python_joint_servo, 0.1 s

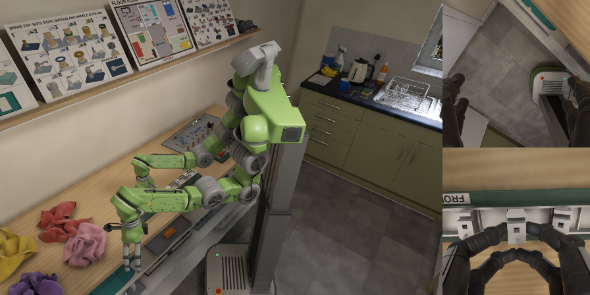R joints -21 21 14 70 130 134 101, 541 -20 923, 0 0 -100, 64 77 0, 15, tips 18 -15 146, 18 17 146, -18 5 141, -18 -5 141. L joints 29 2 95 21 73 -162 133, 480 423 1146, 0 0 -100, 0 -100 0, 126, tips 18 74 147, 18 -74 147, -18 -74 147, -18 74 147. Torso joints 816. Base. Camera 254 1039 2068, -6 -80 -60, -100 4 5
right.servo_j([-0.367, 0.372, 0.244, 1.228, 2.277, 2.331, 1.768])
right.gripper.move(0.015)
right.move_thumb(0.018, -0.015, 0.146)
right.move_index(0.018, 0.017, 0.146)
right.move_middle(-0.018, 0.005, 0.141)
right.move_ring(-0.018, -0.005, 0.141)
left.servo_j([0.513, 0.038, 1.650, 0.366, 1.268, -2.832, 2.325])
left.gripper.move(0.126)
left.move_thumb(0.018, 0.074, 0.147)
left.move_index(0.018, -0.074, 0.147)
left.move_middle(-0.018, -0.074, 0.147)
left.move_ring(-0.018, 0.074, 0.147)
torso.move(0.816)
base.move(0.000, 0.000, 0.000)

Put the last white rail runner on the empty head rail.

right.servo_j([-0.364, 0.368, 0.244, 1.231, 2.278, 2.330, 1.765])
right.gripper.move(0.001)
right.move_thumb(0.018, 0.013, 0.130)
right.move_index(0.018, -0.024, 0.121)
right.move_middle(-0.018, -0.022, 0.124)
right.move_ring(-0.018, 0.022, 0.123)
left.servo_j([0.513, 0.037, 1.652, 0.366, 1.268, -2.832, 2.326])
